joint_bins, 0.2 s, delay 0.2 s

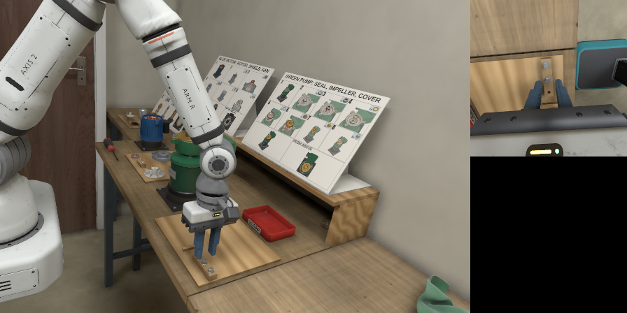R joints 26 27 124 0 30 -117, 444 -189 837, -1 0 -100, -100 -3 1, 24. Torso joints 455. Camera 137 -709 1292, 52 78 -35, 85 -51 14

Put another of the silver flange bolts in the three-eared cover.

128 130 128 128 126 126 56 128
